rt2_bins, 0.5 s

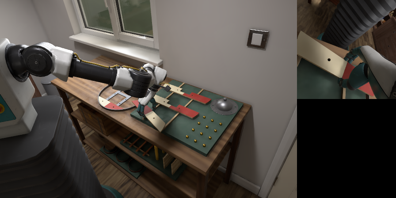R 206 -526 63, 1 -2 -100, -37 93 -2, 50, tips 15 14 124, 24 79 125, 6 79 125, -10 43 56, -22 42 51. Base. Camera -659 -458 814, 79 -7 -60, -17 -98 -11

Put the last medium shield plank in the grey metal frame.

0 161 154 128 122 127 53 160 128 128 128 128 128 128 128 128 128 128 128 128 128 128 128 128 128 128
